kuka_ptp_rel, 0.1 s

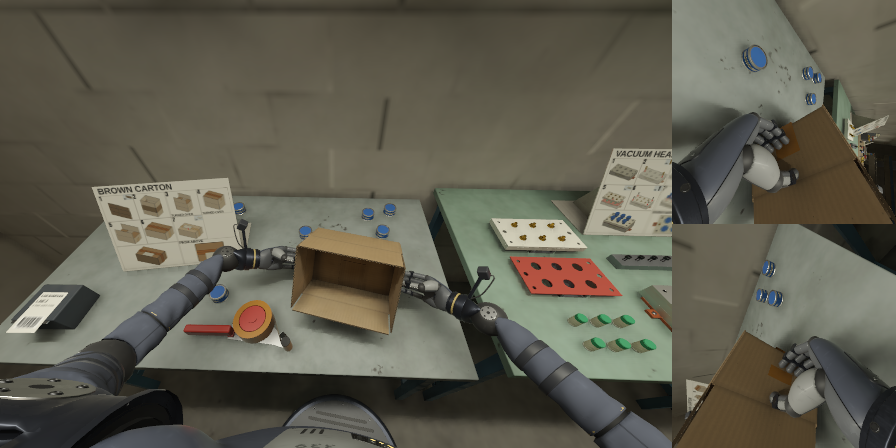R joints 10 46 -41 96 109 -22 50, 490 -121 902, 9 100 0, 76 -7 -65, 40, tips 14 20 124, 21 75 125, 4 75 125, -12 75 122, -28 77 109. L joints 13 40 -26 79 113 -51 37, 514 174 901, -9 -100 0, -76 7 65, 40, tips 14 -19 125, 21 -74 125, 4 -74 125, -13 -75 122, -28 -77 109. Torso joints 784. Base. Head 9 47. Camera 129 13 1495, 67 11 -73, 16 -99 0

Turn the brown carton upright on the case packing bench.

R: PTP_REL {A1 2.54, A2 1.07, A3 -2.41, A4 -0.04, A5 -0.91, A6 -1.55, A7 5.84}
R: GRIP(41.8)
R: SET_thumb({thumb_x 0.0, thumb_y -1.1, thumb_z 0.0})
L: PTP_REL {A1 1.83, A2 0.87, A3 -2.17, A4 -0.25, A5 -0.63, A6 -0.99, A7 4.95}
L: SET_index({index_x 1.0, index_y -0.7, index_z 0.9})
L: SET_middle({middle_x 0.0, middle_y -1.1, middle_z 0.0})
SET_torso({t1 -1.3})
